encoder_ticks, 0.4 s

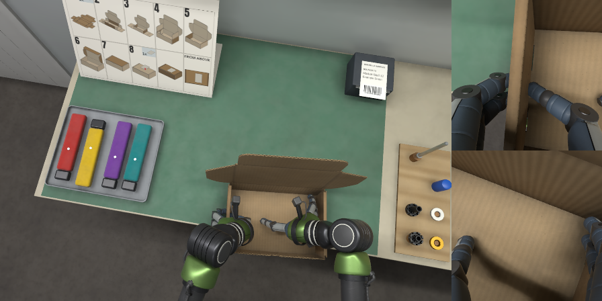R joints -8 18 74 45 -89 56, 623 -39 779, 39 22 -89, 55 -84 3, 126, tips 0 -74 146, 12 74 146, -12 75 147. L joints -9 6 95 26 -76 97, 579 124 790, 33 18 -93, 12 -98 -15, 4, tips 0 8 142, 12 -13 145, -12 -12 145. Torso joints 604. Base. Camera 509 127 1760, 25 4 -97, 18 -98 1
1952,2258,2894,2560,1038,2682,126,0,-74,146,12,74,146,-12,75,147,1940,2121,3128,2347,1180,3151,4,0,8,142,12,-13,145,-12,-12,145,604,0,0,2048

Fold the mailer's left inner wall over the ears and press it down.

1950,2258,2885,2556,1046,2678,126,0,-73,146,12,74,146,-12,69,148,1949,2117,3122,2374,1194,3137,0,0,-2,138,12,3,138,-12,4,138,604,0,0,2048
